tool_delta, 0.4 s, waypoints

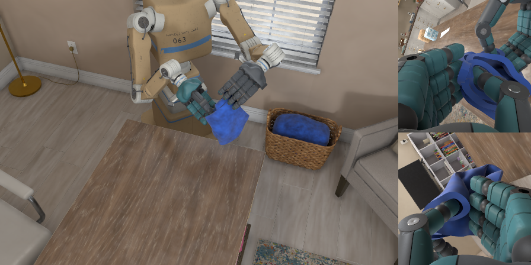R 49 1165 1197, 67 43 -61, 1 81 59, 17, tips 0 -23 180, 43 20 184, 14 20 184, -14 20 184, -43 20 184. L 129 1063 1184, -71 43 -56, -9 74 67, 6, tips 0 21 180, 43 -11 183, 14 -11 183, -14 -11 183, -43 -11 183. Camera 2145, 0 73 68, 100 0 0

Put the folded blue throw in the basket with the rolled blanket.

R500495501497497508501t500499500i500499500m500500500r500501500l500499500 L500500500500500500495t500486495i500506498m500506498r500506498l500506498
